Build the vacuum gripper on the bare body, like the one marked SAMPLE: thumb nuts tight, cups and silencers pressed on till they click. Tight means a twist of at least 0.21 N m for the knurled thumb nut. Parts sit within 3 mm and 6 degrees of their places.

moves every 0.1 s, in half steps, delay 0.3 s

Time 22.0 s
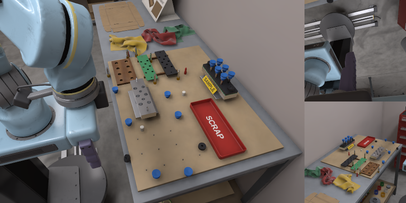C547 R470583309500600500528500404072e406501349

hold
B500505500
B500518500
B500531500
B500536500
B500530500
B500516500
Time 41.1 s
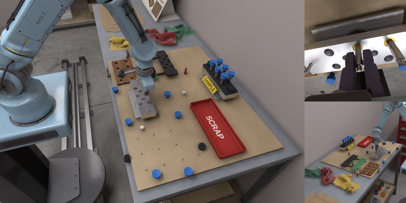C547 R491651408500600500529500404011e455529389

R499492506
R498478503
R499464506
R498454522
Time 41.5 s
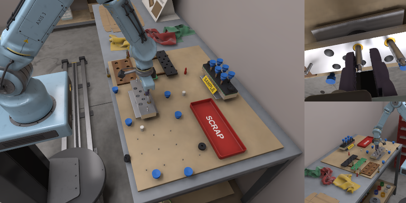C547 R491651408500600500529500404021e455529389

R497458545
R496480574
R496502597500500500505
R495514611
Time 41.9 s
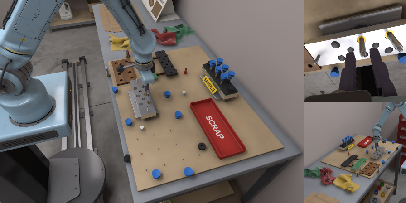C547 R490645410501600500529500404021e451524389

R496514612
R499516611
R501516608e511536560
R499514611
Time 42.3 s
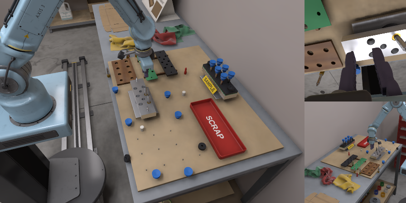C547 R489642431501600500529500404026e450526400

R500512614
R497510610
R497510603
R497512587
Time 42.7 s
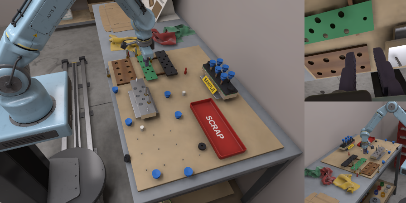C547 R489645455500600500529500404026e451534415

R497514575
R499514553
R498510534
R500506516
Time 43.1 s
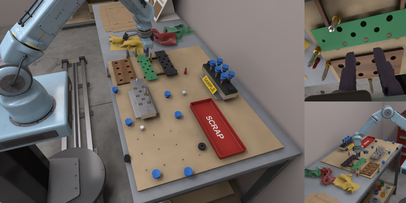C547 R488648477500600500529500404025e451543428

hold
hold
R506510501502500501497
R514520504
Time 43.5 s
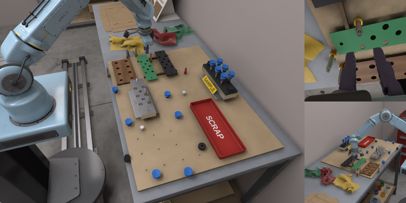C547 R488650485501600500529500404025e450548434

R521528503
R522526502
R521526501
R516524500
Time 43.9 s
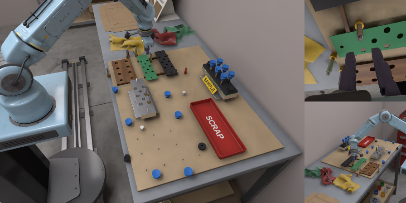C547 R489651485500600501529500404023e452550434

R510520499
R507512497
hold
hold
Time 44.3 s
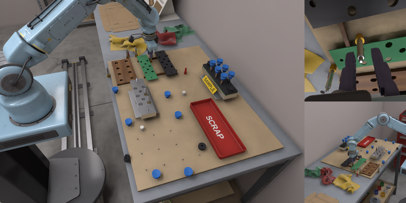C547 R494658486500600501529501404023e455556435

R498500499500500500477
hold
R500500500
hold
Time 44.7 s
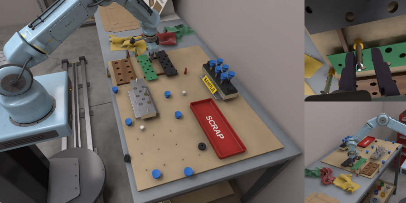C547 R495659485500600501529501404023e455557435

hold
hold
R500498500
R498486496
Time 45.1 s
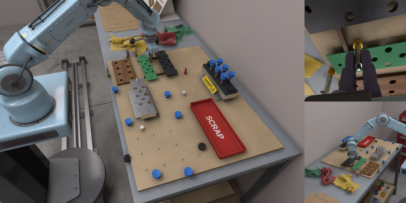C547 R495659485500600501529501404009e455557435

R497472486
R497470461
R496476437
R493474414
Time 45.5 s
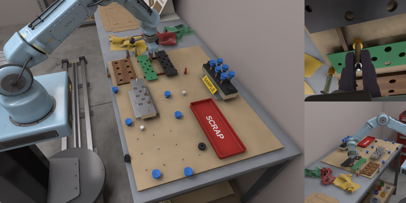C547 R494658485500600501529501404008e455556435

R488470402
R489468393
R489470393
R489470398
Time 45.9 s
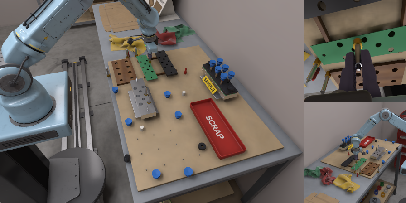C547 R493652473500600501529501404008e454546426

R486468399
R486470399e484456430
R487474401e484462432
R489484409e485470442
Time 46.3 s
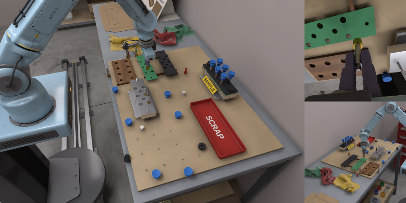C547 R491646450500600501529501404008e452533412

R490494422e492480455
R494510448e502494473
R498520468e512506488
R499526483e514512499
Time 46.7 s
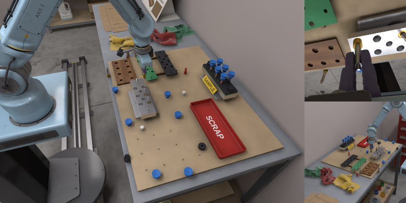C547 R488640428500600501529501404008e448524397

R499522495e511512504
R499514502e506508506
Re502504504
R500500500
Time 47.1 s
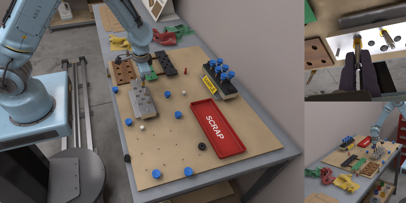C547 R487644420500600501529501404008e450525394

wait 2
R500502500
R500504500
R502508501
R502510501
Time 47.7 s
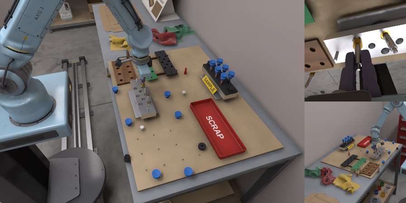C547 R487646420500600501529501404008e451526394

R500510500
R500510500
R500512500
R500512500
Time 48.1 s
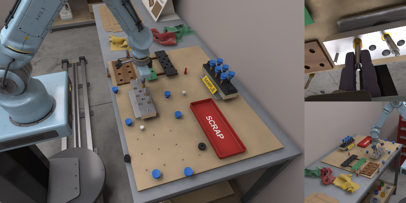C547 R487647420500600501529501404008e452527395

R500510500
R500506500
hold
hold
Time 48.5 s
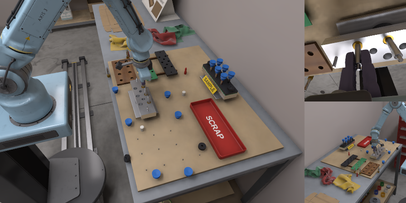C547 R487650420500600501529501404008e453528396

R500500500500500500515
R500500500500500500512
hold
hold
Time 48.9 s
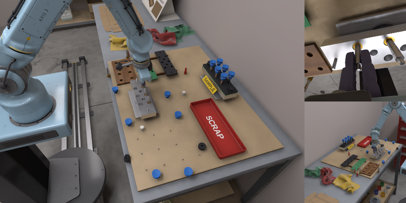C547 R487650420500600501529501404008e454529396

R499500502
R499498506
R499490506
R500478504
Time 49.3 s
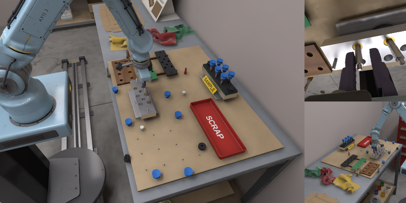C547 R487650420500600501529501404020e454529396

R511474509
R531482523
R553494541498500499505
R571508554
